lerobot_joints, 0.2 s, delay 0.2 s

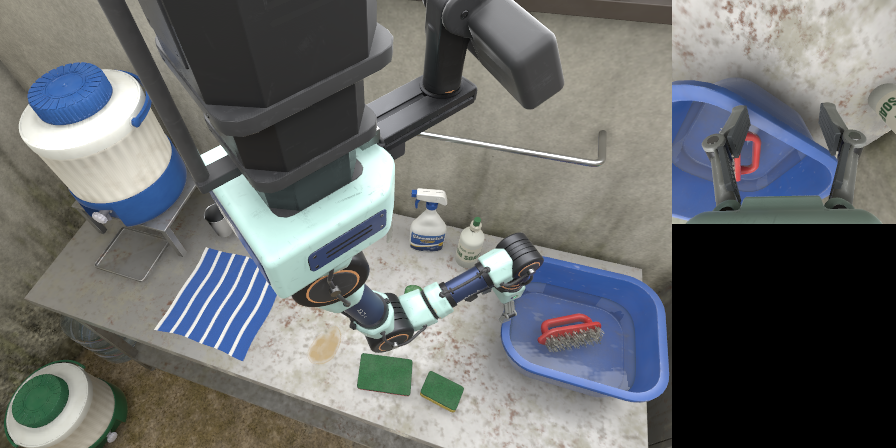R joints 14 10 101 0 -111 -1, 387 -94 175, 0 0 -100, 23 97 0, 71. Torso joints 482. Base. Camera -122 -309 1206, 26 52 -81, 83 -56 -9
{"j1.pos": 13.6, "j2.pos": 10.5, "j3.pos": 100.7, "j4.pos": 0.0, "j5.pos": -111.1, "j6.pos": -0.6, "grip.pos": 73, "t1.pos": 481.8, "forward.pos": 0.0, "left.pos": 0.0, "turn_left.pos": 0.0}

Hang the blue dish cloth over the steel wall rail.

{"j1.pos": 13.6, "j2.pos": 10.3, "j3.pos": 100.8, "j4.pos": 0.1, "j5.pos": -111.0, "j6.pos": -0.5, "grip.pos": 74, "t1.pos": 481.8, "forward.pos": -82.5, "left.pos": 47.3, "turn_left.pos": 9.3}
